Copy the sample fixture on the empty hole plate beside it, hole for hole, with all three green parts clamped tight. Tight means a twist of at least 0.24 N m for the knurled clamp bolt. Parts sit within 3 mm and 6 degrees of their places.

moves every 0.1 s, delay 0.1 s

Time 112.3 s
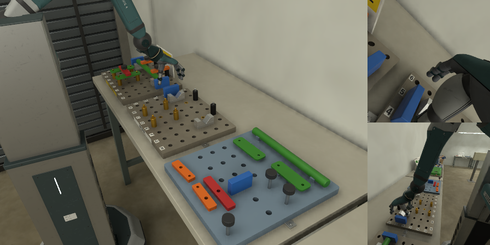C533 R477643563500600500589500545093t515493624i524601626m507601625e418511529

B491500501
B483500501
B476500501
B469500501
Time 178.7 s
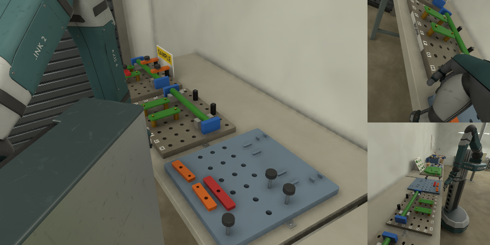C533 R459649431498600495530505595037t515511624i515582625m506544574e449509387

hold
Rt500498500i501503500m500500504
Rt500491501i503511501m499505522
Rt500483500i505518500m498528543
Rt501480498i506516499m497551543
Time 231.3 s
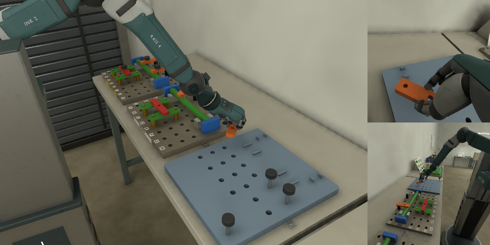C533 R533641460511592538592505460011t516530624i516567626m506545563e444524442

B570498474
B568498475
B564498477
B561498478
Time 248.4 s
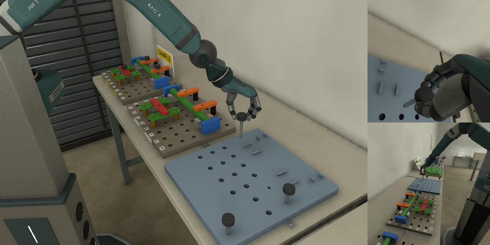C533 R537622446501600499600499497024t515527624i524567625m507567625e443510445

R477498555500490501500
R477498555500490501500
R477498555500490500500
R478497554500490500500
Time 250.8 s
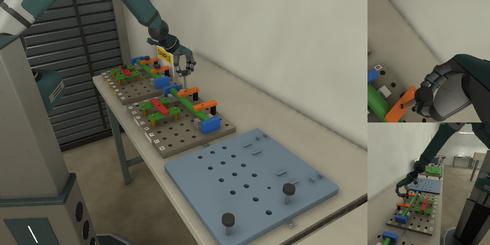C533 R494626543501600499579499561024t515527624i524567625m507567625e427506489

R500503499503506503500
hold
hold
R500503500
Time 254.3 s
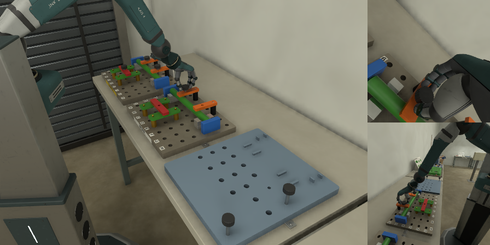C533 R494643544497600503583501555031t515524624i524570625m507570624e433518493

hold
Rt501498500
hold
R501500501499499500500
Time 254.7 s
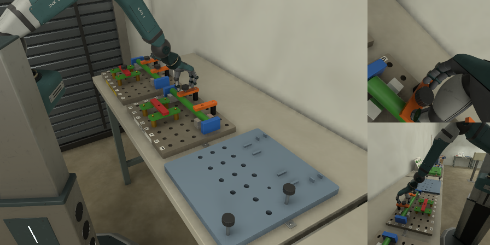C533 R494643544497600503583500555050t515514624i524579625m507579625e433518493

R506499509498496499500
R511499518497493497500
R510499518
R507499514500497499500t500503500
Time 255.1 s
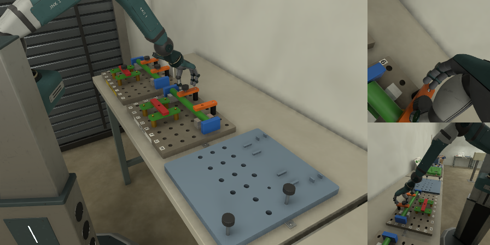C533 R497643548499600500580501561056t515508624i524579625m507579625e433520495

R508499512t500509500
R510500510t499513500
R513500506t497516500
R514500502500501499500t494517500
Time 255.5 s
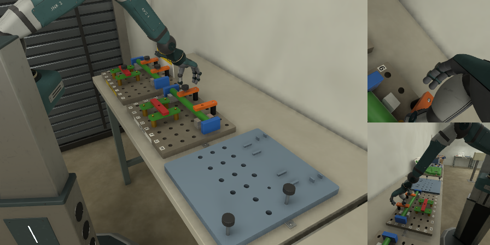C533 R499643552500600500579500561058t521506624i524579625m507579625e434523496

R513500497t491515499
R510501494500501500500t488508499
R506501491500502500500t489501499
R502501490t493497500
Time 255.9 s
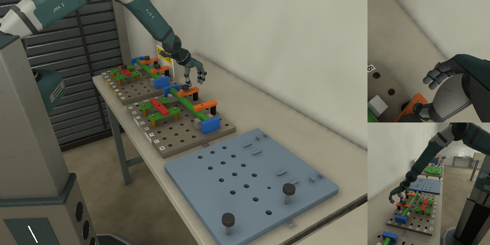C533 R504643551500600500580500560040t515524624i524579625m507579625e436525496

R499500490500501500500t496495500
R496500491500501500500t499493501
R493500492t501492501
R491500493t503492501
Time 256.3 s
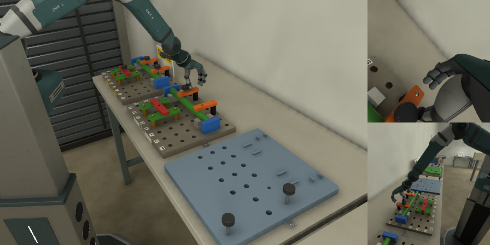C533 R504643546500600500581500558043t508521624i524579625m507579625e436523494

R489500496t505491501
R488500499500499500500t507491501
R489500503t509493501
R490500506500498500500t511497500
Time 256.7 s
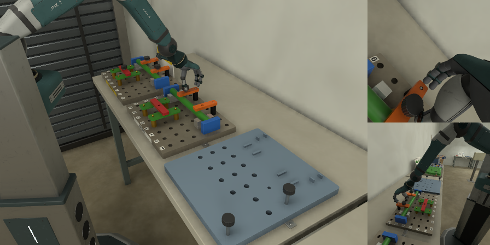C533 R500643545500600500581500559052t508512624i524579625m507579625e435521494

R493500509t511500500
R497500510500499500500t510504500
R500500511500499500500t506507500
R504499511t503508500
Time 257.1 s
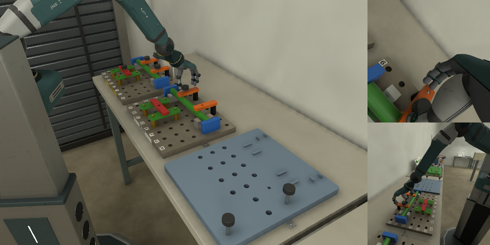C533 R497643549500600500579500561057t519507624i524579625m507579625e434521495

R507499509t499509500
R509500507t497509500
R511500505t495509500
R513500502t494509500
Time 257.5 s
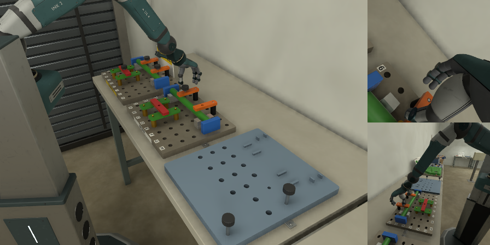C533 R499643552500600500579500561053t524511624i524579625m507579625e434523496

R512500497500501500500t492507500
R510501494500502500500t490503500
R506501491t488499500
R502501489500501500500t489496500
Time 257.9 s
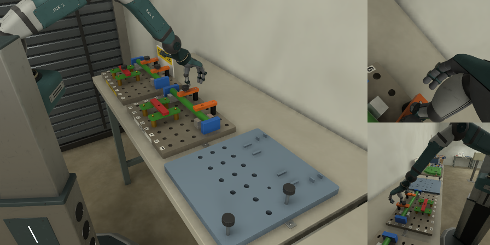C533 R504643551500600500580500559042t520522624i524579625m507579625e436525496

R499501488500501500500t491493500
R496502489500501500500t495491500
R492501492t499491500
R490500494t502492500
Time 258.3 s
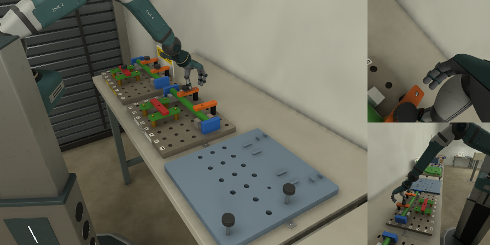C533 R504643546500600500581500558046t508518624i524579625m507579625e436523494

R489500496t504493500
R489501499500499500500t506494501
R489500503t508495501
R490500506500498500500t510498501
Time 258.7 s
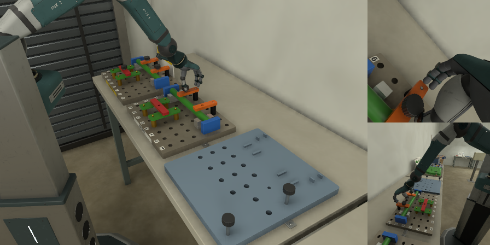C533 R499644545500600500581500559054t508510624i524579625m507579625e435521494

R493500508t511501501
R497500510500498500500t510504501
R500500511t507507500
R504499511t504508500
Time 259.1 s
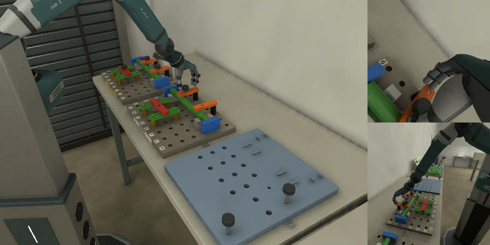C533 R497644549500600500579500561057t519507625i524579625m507579625e434522496

R507499510t500509500
R510499508t498510500
R511500505t496510500
R513499501t494510499
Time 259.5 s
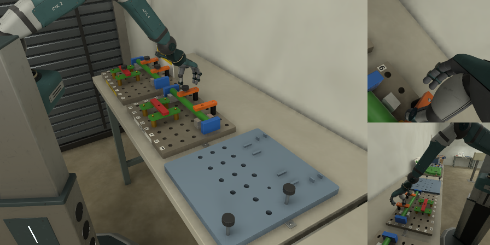C533 R500644552500600500579500561052t524512625i524579625m507579625e434524497

R513500497500501499500t492508499
R511500494500502500500t490503499
R506501491500502500500t489499500
R503501490t490495500
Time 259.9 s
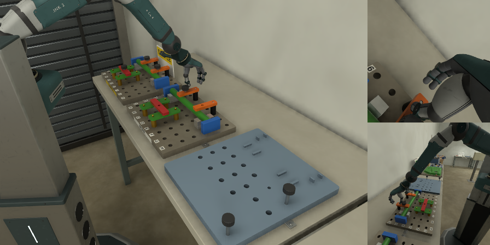C533 R504643551500600500580500559041t519523623i524579625m507579625e436525496

R499501489500501500500t492493501
R496501489500501500500t495490501
R492501491t499490501
R490501494t502491501
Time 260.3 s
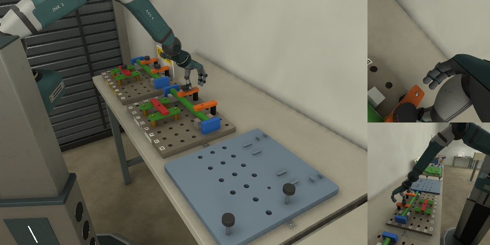C533 R504644546500600500581500558045t509520624i524579625m507579625e436524494

R489500497t504492501
R489500499500499500500t506493501
R489500502t509495501
R490500505500498500500t510498500
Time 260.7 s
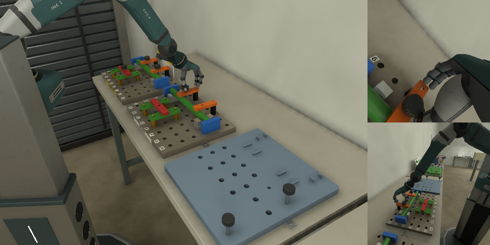C533 R500644545500600500581500559054t508510624i524579625m507579625e435522494

R493500509t510501500
R497500511500499500500t508505500
R501500511500499500500t505507500
R504499510500499500500t502508500
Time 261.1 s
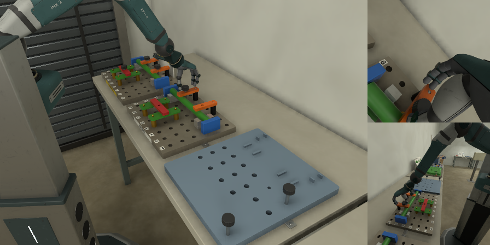C533 R497644549500600500579500561057t519507624i524579625m507579625e434521495

R507499509t499509500
R509500508t498511500
R507500505t495512499
Rt493512499
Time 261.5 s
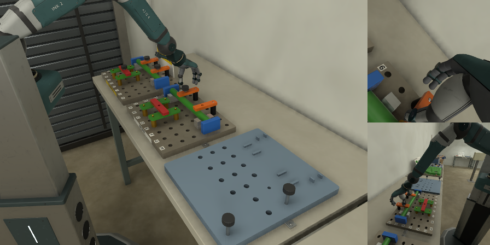C533 R499644552500600500579500561054t523510625i524579625m507579625e434524497

Rt492509499
Rt490506499
Rt488502500
Rt487499500
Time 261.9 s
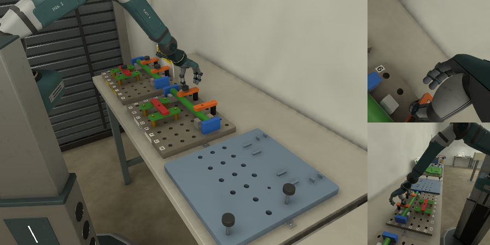C533 R500644552500600500579500561042t522522623i524579625m507579625e434524497

Rt487496500
Rt487493500
Rt487491500
Rt486489500
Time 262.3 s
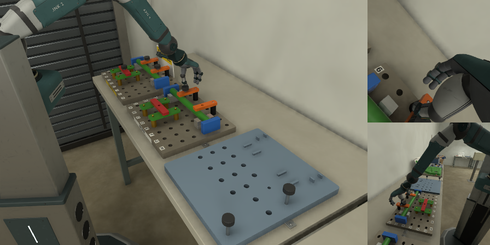C533 R500644553500600500579500561040t519524624i524579625m507579625e434524497

Rt486487500
Rt485485499
Rt485484499
Rt484483499
R499500497t483481498
R503499497t483480498
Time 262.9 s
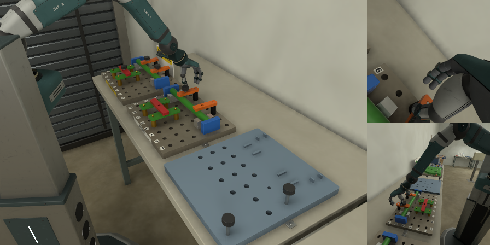C533 R500644553500600500579500561042t518522624i524579625m507579625e434524497

R506499496499500500500t482479498
R506501493500501500500t482479498
R504502491t485478497
R501503490499501500500t493479498
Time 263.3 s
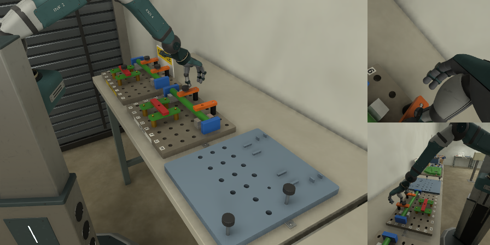C533 R504643552500600501580499560046t507518624i524579625m507579625e436525496

R499502491
R498500491500501500500t506496501
R496500490t512509502
R493500491500501500500t513514502
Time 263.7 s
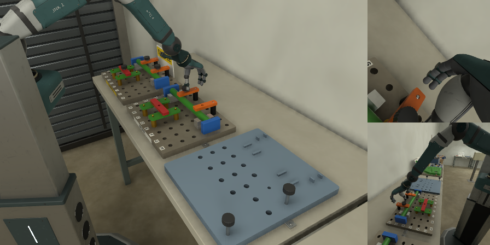C533 R504644547500600500581500558065t503499622i524579625m507579625e436524494

R491500494t509513501
R490500497500500500500t508510501
R489500501500499500500t509508501
R490500505500498500500t510506501
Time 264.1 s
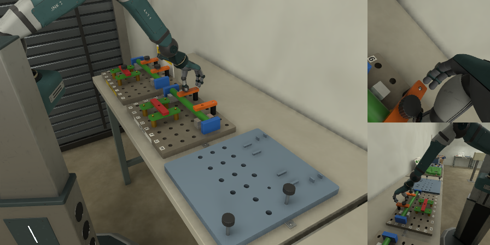C533 R501644545500600500581500558052t509512624i524579625m507579625e435522493

R491500508t512506501
R495500510500499500500t513507500
R499500512500499500500t512510500
R503500513500499500500t507512499
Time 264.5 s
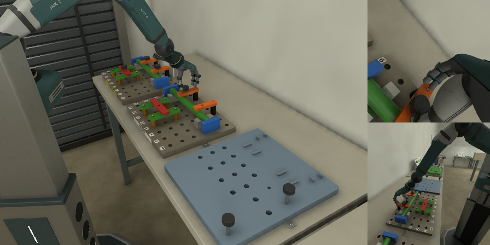C533 R497644548500600500579500561055t518509625i524579625m507579625e434521495

R506500511t502512499
R508500509t499510499
R510500506t496504500
R511499503t494501500
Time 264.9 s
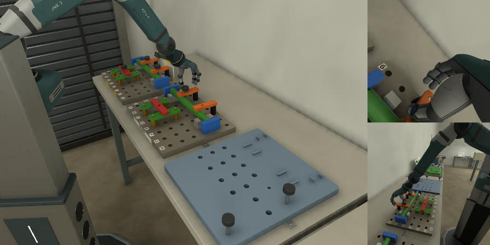C533 R498644552500600500579500561046t524518624i524579625m507579625e434523496

R512500500500501500500t492499500
R511501496500502500500t490497500
R509501493t489496500
R505501490500501500500t489493500
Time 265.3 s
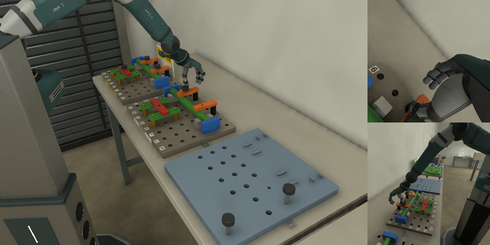C533 R503644552500600500580500560043t522522624i524579625m507579625e435525496

R501501489500501500500t491492500
R498501488500501500500t494490500
R495501489500501500500t497489500
R491502492t499489500
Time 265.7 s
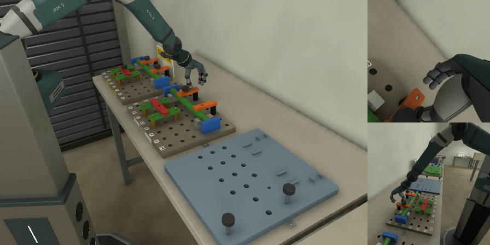C533 R505643548500600500581500558044t511520623i524579625m507579625e436524494

R489501494t502490501
R488500497500499500500t505493501
R488500500t507495501
R490500504500498500500t507499501
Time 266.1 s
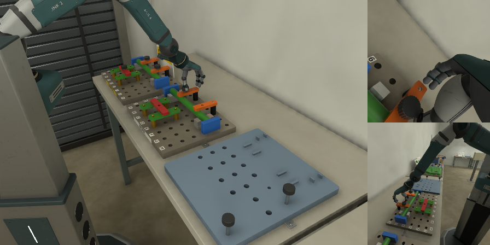C533 R501644545500600500581500558054t508510624i524579625m507579625e435522494

R492501507t507502501
R495500509500498500500t506504501
R498500510t506507500
R501500510500499500500t504508500
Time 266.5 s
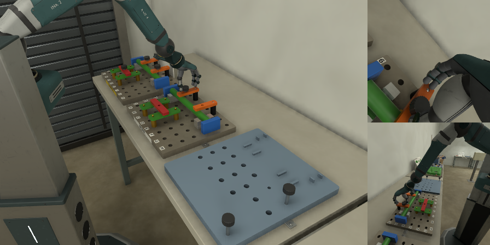C533 R497644548500600500579500561058t515506625i524579625m507579625e434522495

R504500510500499500500t503510500
R508500510t501512500
R509499508t499513499
Rt496514499
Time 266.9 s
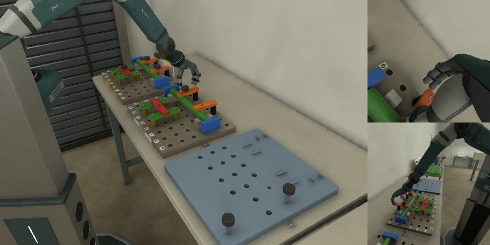C533 R498644552500600500579501562056t522509625i524579625m507579625e434524497

R504499501t493511499
Rt491507499
Rt490504499
Rt489500500
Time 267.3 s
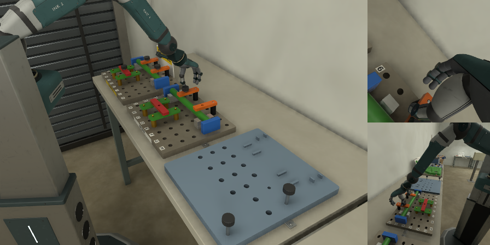C533 R500644552500600500579500561044t522521624i524579625m507579625e434524497

Rt488497500
Rt488494500
Rt488492500
Rt488490500
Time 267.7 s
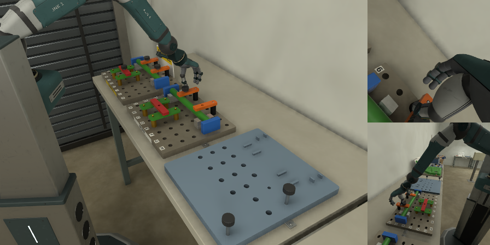C533 R500644553500600500579500561040t519524623i524579625m507579625e434524497

Rt487488500
R499501498t487486500
R502501499t486484500
R505501499500500500500t485483499
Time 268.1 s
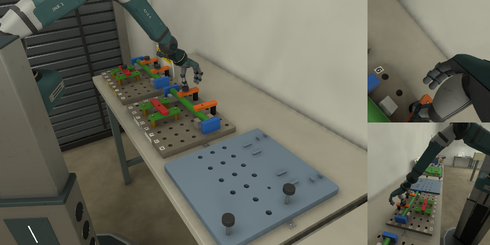C533 R500644553500600500579500561041t518523624i524579625m507579625e434524497

R506502497t485483499
R506502494499500500500t485483499
R504502492499501500500t488482499
R502502492t492482499
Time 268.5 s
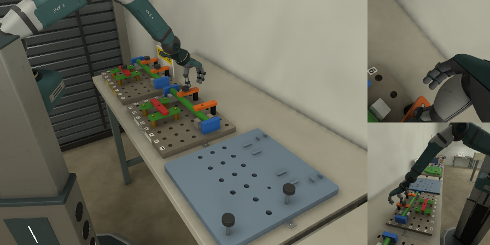C533 R504644553500600500580500560045t511519624i524579625m507579625e436526496

R500502491500501500500t496483499
R499502491500501500500t501486499
R498501490500501500500t505491500
R497501490500501500500t508496500
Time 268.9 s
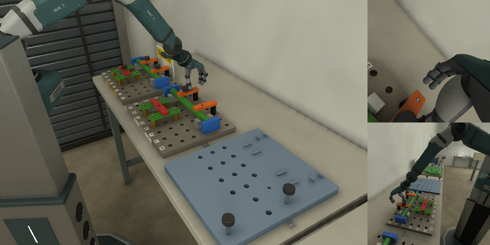C533 R505644549500600500581500559060t503504623i524579625m507579625e436525494

R495500491t510500501
R494500493t510504501
R493500495t509505501
R492500497t508507501
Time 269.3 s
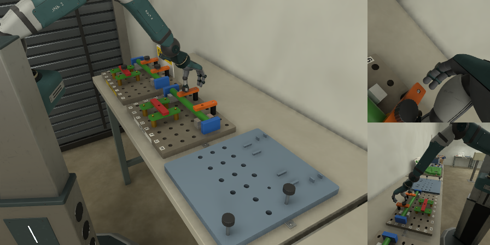C533 R503644546500600500581500558060t510504624i524579625m507579625e436523494

R492500499t508507501
R492500501t508507500
R491500504500499500500t509506500
R492500506500499500500t510507500
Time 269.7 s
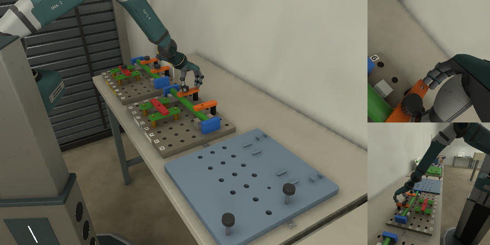C533 R500644545500600500581500559054t511510624i524579625m507579625e435522494

R495500508500499500500
R498500509500499500500t507509500
R501499509500499500500t504510500
R502499509t501510500
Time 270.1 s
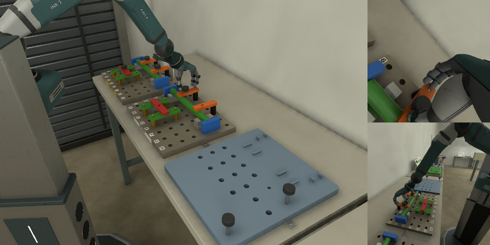C533 R497644548500600500580500561054t520510624i524579625m507579625e434521495

R504499509500499500500t499510499
R506500508t496508499
R507500507t495506499
R508500506t493505500
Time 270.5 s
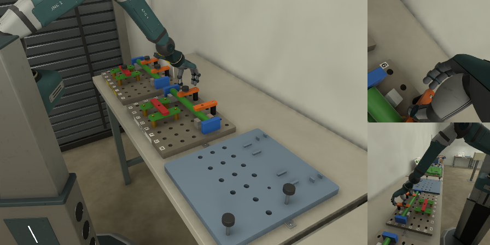C533 R498644551500600500579500562048t523516624i524579625m507579625e434523496

R510499504t492504500
R511500502500501499500t490503500
R511500499t488502499
R509501496500501500500t488498499
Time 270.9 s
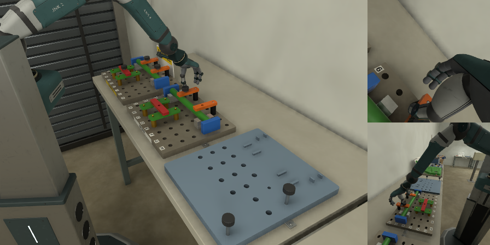C533 R501644553500600500579500561044t522520624i524579625m507579625e435525497

R507501494500501500500t489495500
R505501493500501500500t493492500
R503501492500501500500t496491500
R500501492500501500500t499491500
